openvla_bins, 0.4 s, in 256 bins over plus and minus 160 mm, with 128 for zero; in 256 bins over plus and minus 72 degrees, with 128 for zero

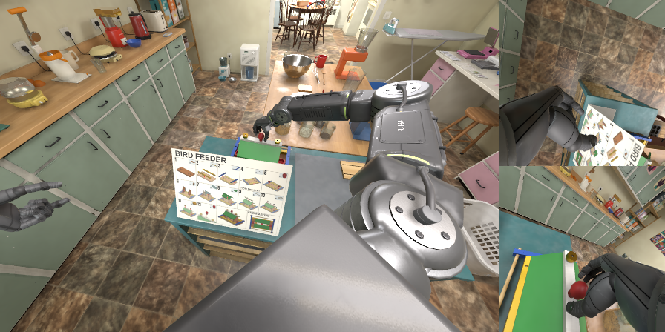R 52 -135 746, 0 62 79, -65 -60 47, 44, tips 13 12 105, 18 68 105, 3 69 105, -11 68 102, -23 69 92. L -424 63 370, 60 -30 74, 32 -76 -57, 25, tips 13 -13 105, 13 -66 106, 6 -37 62, -8 -34 56, -18 -33 50. Base. Head -35 52. Camera 686, 0 -61 -79

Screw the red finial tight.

129 127 129 129 136 139 139 128 126 128 128 129 128 128 128 128 128 128 128 128 128 128 128 128 128 128 128 128 80 128 128 128 128 128 128 128 128 128 128 128 128 128 128 128 128 128 128 128 128
